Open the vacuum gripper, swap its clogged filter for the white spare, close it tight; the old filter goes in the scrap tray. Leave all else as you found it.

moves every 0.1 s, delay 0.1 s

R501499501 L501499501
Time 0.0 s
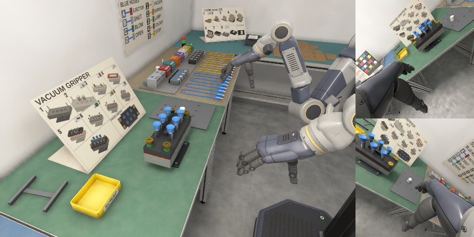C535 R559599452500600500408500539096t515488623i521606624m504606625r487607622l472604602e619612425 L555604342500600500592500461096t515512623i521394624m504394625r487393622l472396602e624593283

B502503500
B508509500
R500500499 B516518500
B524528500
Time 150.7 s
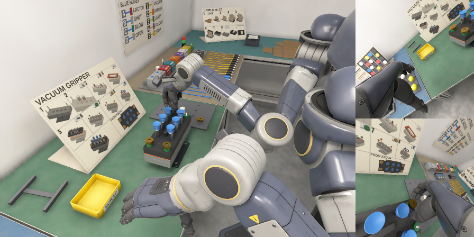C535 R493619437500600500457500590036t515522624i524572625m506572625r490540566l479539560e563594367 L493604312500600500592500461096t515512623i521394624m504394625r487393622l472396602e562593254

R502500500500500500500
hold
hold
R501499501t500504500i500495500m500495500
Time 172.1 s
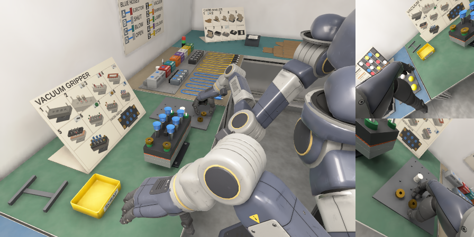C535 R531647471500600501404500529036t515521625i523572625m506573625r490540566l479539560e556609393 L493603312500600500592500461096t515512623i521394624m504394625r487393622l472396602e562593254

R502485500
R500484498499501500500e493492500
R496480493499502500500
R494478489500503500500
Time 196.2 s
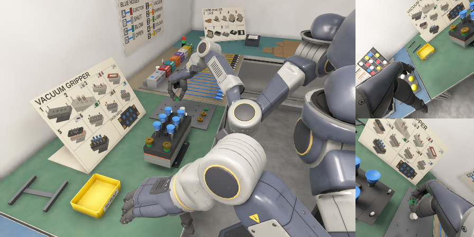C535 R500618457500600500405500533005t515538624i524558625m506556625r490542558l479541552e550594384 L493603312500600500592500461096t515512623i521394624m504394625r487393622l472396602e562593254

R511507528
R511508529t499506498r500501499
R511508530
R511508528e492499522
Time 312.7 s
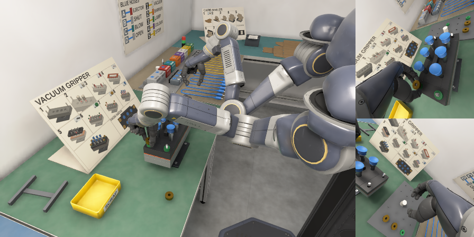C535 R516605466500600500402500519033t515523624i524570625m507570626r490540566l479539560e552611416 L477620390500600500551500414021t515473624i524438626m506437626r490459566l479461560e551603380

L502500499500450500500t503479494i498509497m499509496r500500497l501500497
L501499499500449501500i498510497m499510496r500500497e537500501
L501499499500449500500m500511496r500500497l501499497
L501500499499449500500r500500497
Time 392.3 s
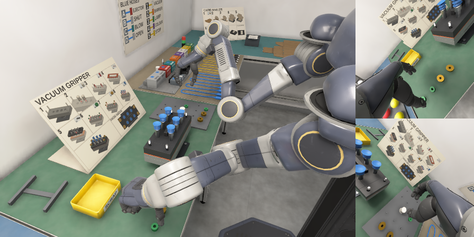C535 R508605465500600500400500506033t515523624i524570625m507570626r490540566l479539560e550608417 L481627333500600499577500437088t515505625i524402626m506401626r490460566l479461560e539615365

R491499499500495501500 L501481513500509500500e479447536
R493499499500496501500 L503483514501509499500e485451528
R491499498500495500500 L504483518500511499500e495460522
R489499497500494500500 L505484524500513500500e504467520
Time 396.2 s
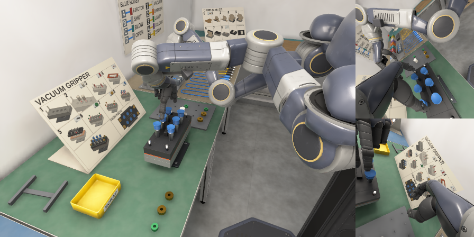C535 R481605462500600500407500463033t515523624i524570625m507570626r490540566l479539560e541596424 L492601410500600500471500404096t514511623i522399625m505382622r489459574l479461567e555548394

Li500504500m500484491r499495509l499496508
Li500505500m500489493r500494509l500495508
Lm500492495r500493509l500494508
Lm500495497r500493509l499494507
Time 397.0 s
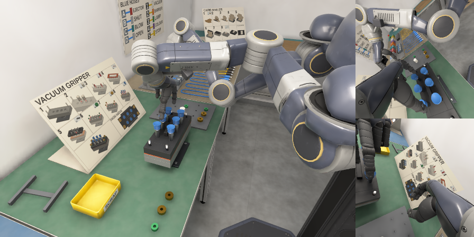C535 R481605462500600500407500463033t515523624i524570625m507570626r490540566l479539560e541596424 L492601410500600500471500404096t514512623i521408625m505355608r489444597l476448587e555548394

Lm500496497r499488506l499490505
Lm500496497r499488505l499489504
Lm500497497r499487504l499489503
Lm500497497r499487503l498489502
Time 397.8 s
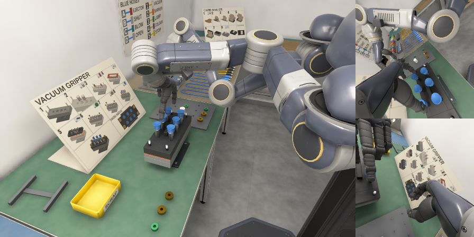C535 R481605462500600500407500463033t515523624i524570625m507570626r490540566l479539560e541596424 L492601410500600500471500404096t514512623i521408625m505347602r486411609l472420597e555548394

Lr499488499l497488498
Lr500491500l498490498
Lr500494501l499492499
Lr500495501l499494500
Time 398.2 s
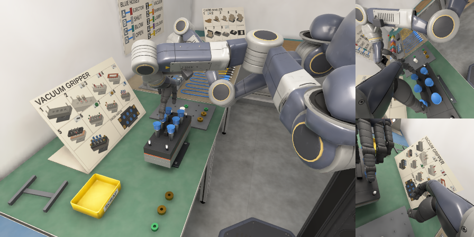C535 R481605462500600500407500463033t515523624i524570625m507570626r490540566l479539560e541596424 L492601410500600500471500404096t514512623i521408625m505347602r485394609l469404595e555548394

Lr500495501l499495500
Lr500494500l499495499
Lr499494500l499495499
Lr499494500l499495499
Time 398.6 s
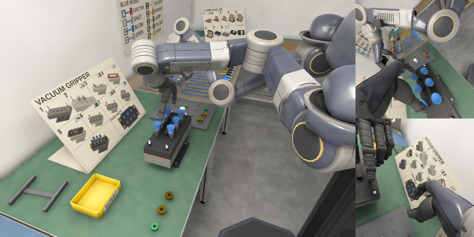C535 R481605462500600500407500463033t515523624i524570625m507570626r490540566l479539560e541596424 L492601410500600500471500404096t514512623i521408625m505347602r485387610l467397595e555548394

Lr499495500l499496499
Lr500495499l499496499
Lr500494499l499496499
Lr500495499l499496498
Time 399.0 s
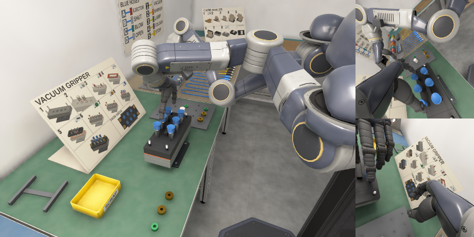C535 R481605462500600500407500463033t515523624i524570625m507570626r490540566l479539560e541596424 L492601410500600500471500404096t514512623i521408625m505347602r484378609l466390593e555548394

Lr500495499l499496498
Lr500495498l499496498
Lr499495498l499497498
Lr499495498l499496498
Lr499496498l499497498
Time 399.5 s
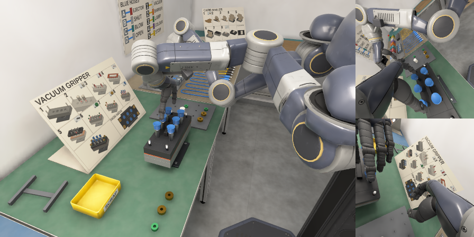C535 R481605462500600500407500463033t515523624i524570625m507570626r490540566l479539560e541596424 L492601410500600500471500404096t514512623i521408625m505347602r484370607l464384590e555548394

Lr500496498l499497498
Lr500496498l499496497
Lr500496498l499497497
Lr500496498l499498498
Lr500496497
Lr500495496
Lr499495496
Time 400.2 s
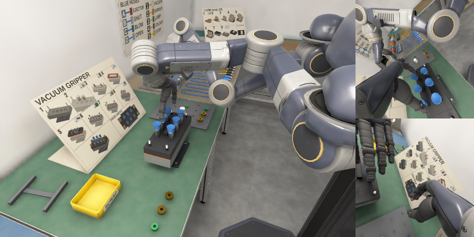C535 R481605462500600500407500463033t515523624i524570625m507570626r490540566l479539560e541596424 L492601410500600500471500404096t514512622i521408625m505347602r483359601l462377585e555548394

hold
hold
L501505502500500499500
L501510505501499498500
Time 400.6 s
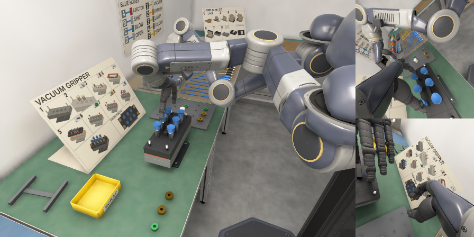C535 R481605462500600500407500463033t515523624i524570625m507570626r490540566l479539560e541596424 L492601410500600500471500404096t514512622i521408625m505347602r482355598l462377585e555548394

L501512506502498497500
L501512505502498497500
L501511502
L501509500
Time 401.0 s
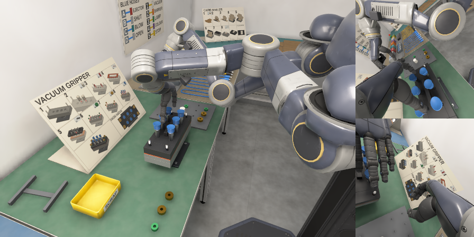C535 R481605462500600500407500463033t515523624i524570625m507570626r490540566l479539560e541596424 L492607413504600502473503404096t514512623i521408625m505347602r482355598l462377585e554551394

L501508499
L501508499
L501508499
L501508499e498502500
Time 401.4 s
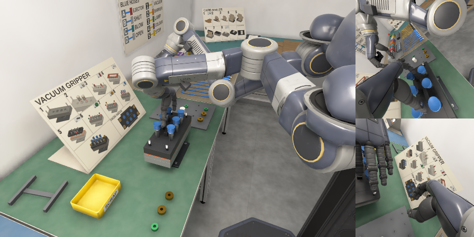C535 R481605462500600500407500463033t515523624i524570625m507570626r490540566l479539560e541596424 L493611413504600502473503404096t514512623i521408625m505347602r482355598l462377585e554553395

L501508499
L500508498
L500505498
hold
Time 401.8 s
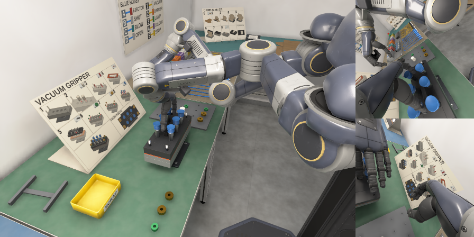C535 R481605462500600500407500463033t515523624i524570625m507570626r490540566l479539560e542596424 L492614413504600502473503404096t514512623i521408625m505347602r482355598l462377585e553554395

hold
L501503499
L501507499
L501508499
L501508499
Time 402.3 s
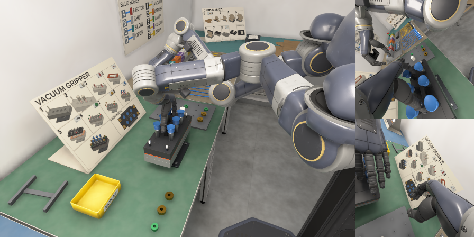C535 R481605462500600500407500463033t515523624i524570625m507570626r490540566l479539560e542596424 L492616413504600502473503404096t514512623i521408625m505347602r482355598l462377585e553556395

L501508499
L501508499
L501507499
L501507499
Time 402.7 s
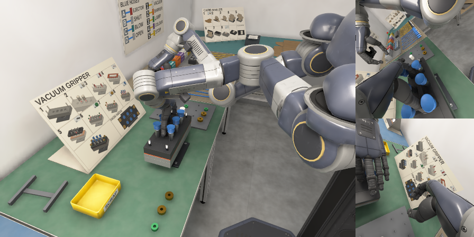C535 R481605462500600500407500463033t515523624i524570625m507570626r490540566l479539560e542596424 L493620413504600502473503404096t514512623i521408625m505347602r482355598l462377585e553558395

L501504499
L501501499
hold
hold
Lt502490502i500516500
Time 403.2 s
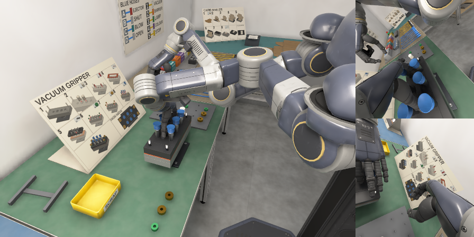C535 R481605462500600500407500463033t515523624i524570625m507570626r490540566l479539560e542596424 L493622413504600502473503404096t514512623i521408625m505347602r482355598l462377585e553559395

Lt503480503i501513501
Lt504466504i502508502
Lt506459504i503508502
Li504508502
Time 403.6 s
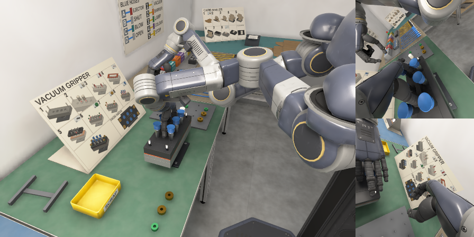C535 R481605462500600500407500463033t515523624i524570625m507570626r490540566l479539560e542596424 L492622412504600502473503404096t516505623i523412626m505347602r482355598l462377585e553559395

Li504508502
Li503511502
Lt503470502i501514502
hold
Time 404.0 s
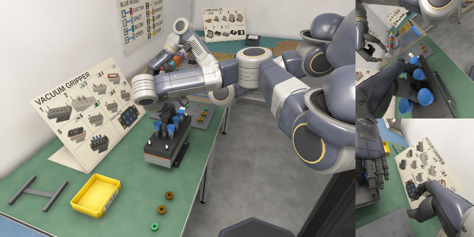C535 R481605461500600501407500463033t515523624i524570625m507570626r490540566l479539560e542596424 L491622411504600502474503403096t518497626i528406627m505347602r482355598l462377585e552559395

hold
hold
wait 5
Lt496490502
Lt487517495
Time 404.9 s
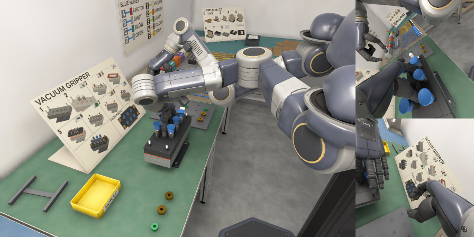C535 R481605461500600501407500463033t515523624i524570625m507570626r490540566l479539560e542596424 L491621411504600502474503403096t517497626i528406627m505347602r482355598l462377585e552559395

Li500511501
Lt492508496i501504500
Lt494507496i501506500
Lt494507496i501506500
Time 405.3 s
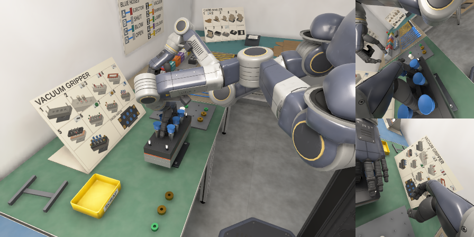C535 R482605462500600500407500463033t515523624i524570625m507570626r490540566l479539560e542596424 L493622413504600502473503404096t507512622i528417629m505347602r482355598l462377585e553559395

Lt493507496i501507500
Lt495504498i501505501
hold
Lt497501499i501505500
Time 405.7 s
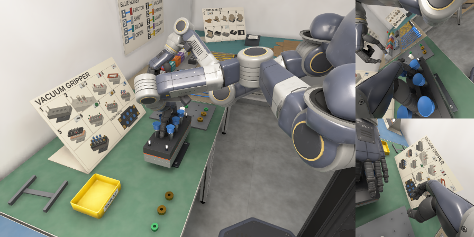C535 R482605462500600500407500463033t515523624i524570625m507570626r490540566l479539560e542596424 L493622413505600503474504404096t506515621i529419629m505347602r482355598l462377585e553559395

Lt496501499i500508500
Lt495500499i500508500
Lt495502498i498501500
Li494495499
Lt495501498
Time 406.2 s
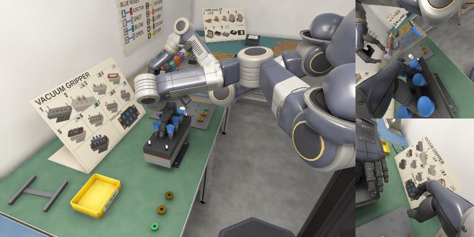C535 R481605462500600500407500463033t515523624i524570625m507570626r490540566l479539560e542596424 L493622413505600503474504404096t505515621i529419629m505347602r482355598l462377585e553559395

Lt496502498i496497499
Lt497503499i498499500
Li498500500
Lt498504498i497496499
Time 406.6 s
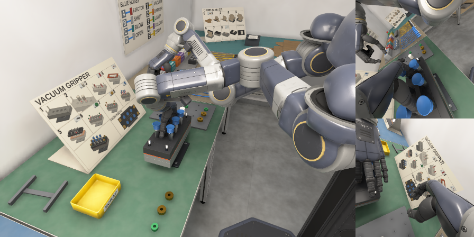C535 R482605462500600500407500463033t515523624i524570625m507570626r490540566l479539560e542596424 L493622413504600502474503404096t504514621i523416629m505347602r482355598l462377585e554559395

Lt498503499i497496499
Lt497501499
hold
hold
Lt497500499
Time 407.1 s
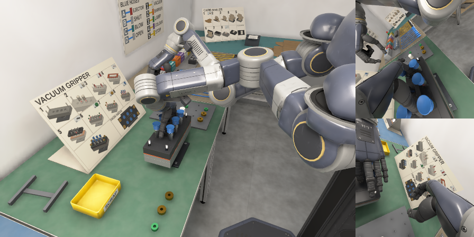C535 R481605462500600500407500463033t515523624i524570625m507570626r490540566l479539560e542596424 L493622413504600502473503404096t504515620i520412628m505347602r482355598l462377585e553559395

hold
Lt496500499
Lt497501499
Lt497502499
Lt498502499
Lt510504500i501494498
Lt514492504
Lt512486505i501497498
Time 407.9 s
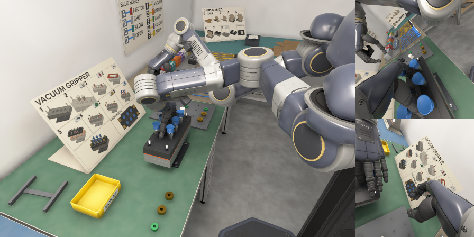C535 R481605462500600500407500463033t515523624i524570625m507570626r490540566l479539560e542596424 L493622413504600502473503404096t510518620i520409627m505347602r482355598l462377585e553559395

Lt504487504i501502499
Lt499492502
Lt505495502
hold
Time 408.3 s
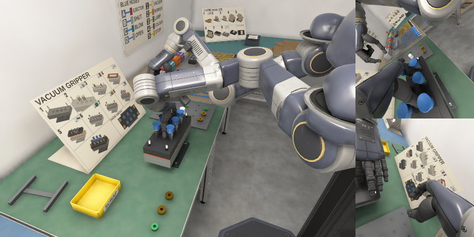C535 R481605462500600500407500463033t515523624i524570625m507570626r490540566l479539560e542596424 L492622412504600502473503404096t517508624i521410625m505347602r482355598l462377585e553559395

Lt507496501
Lt511497500
R501499499
Lt507496501
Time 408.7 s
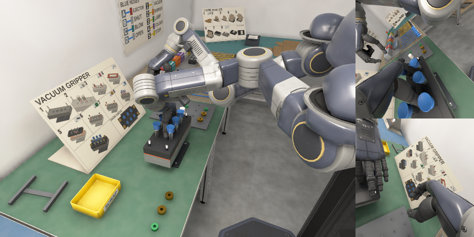C535 R481605462500600500407500463033t515523624i524570625m507570626r490540566l479539560e542596424 L492622412504600502473503404096t525508624i521410625m505347602r482355598l462377585e553559395

Lt504496501
Lt503496501
Lt500496501
hold
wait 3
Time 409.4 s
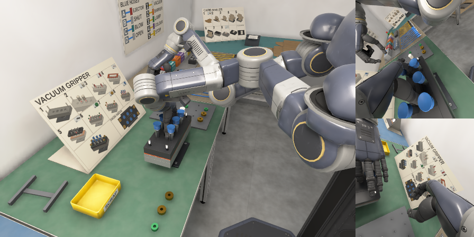C535 R481605462500600500407500463033t515523624i524570625m507570626r490540566l479539560e542596424 L493622412504600502473503404096t526507624i521410625m505347602r482355598l462377585e553559395

hold
Lt506501499
Lt504508497
Lt503513495
Lt501516493
Lt500513494
Lt499504497
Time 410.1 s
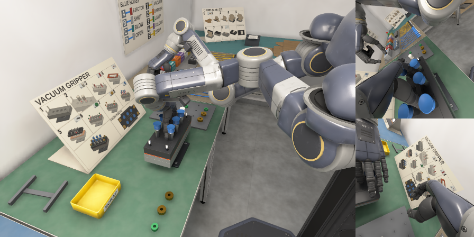C535 R481605462500600500407500463033t515523624i524570625m507570626r490540566l479539560e542596424 L493622413504600502473504404096t527517621i521410625m505347602r482355598l462377585e553559395

Lt499497501
Lt499497501
Lt500499500
Lt501500499
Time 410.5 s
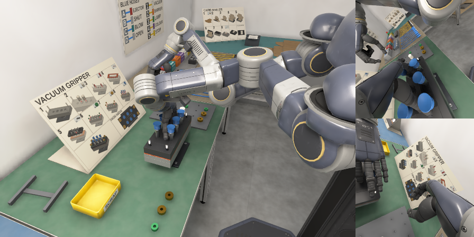C535 R481605462500600500407500463033t515523624i524570625m507570626r490540566l479539560e542596424 L493622413504600502473503404096t525520619i521410625m505347602r482355598l462377585e553559395

hold
Lt501500500
hold
hold
Lt502500500
hold
Lt503500499
hold
hold
Lt503500500
hold
Lt503499500
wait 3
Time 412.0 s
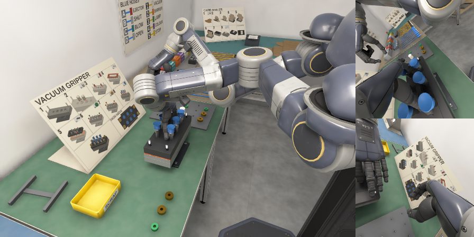C535 R481605462500600500407500463033t515523624i524570625m507570626r490540566l479539560e542596424 L492622413504600502473503404096t528520617i521410625m505347602r482355598l462377585e553559395

hold
Lt503500500
hold
L500499500500502500500
L499499500500504500500
L499499500500505501500e493499499
L498499500500505501500t500499500
